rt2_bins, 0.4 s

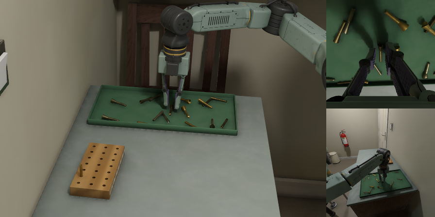R 676 -139 37, 0 1 -100, -100 7 0, 20. Base. Camera 635 1270 790, 4 -87 -49, -100 -7 4

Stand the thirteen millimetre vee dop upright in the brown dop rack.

0 129 129 124 129 129 128 212 128 128 128
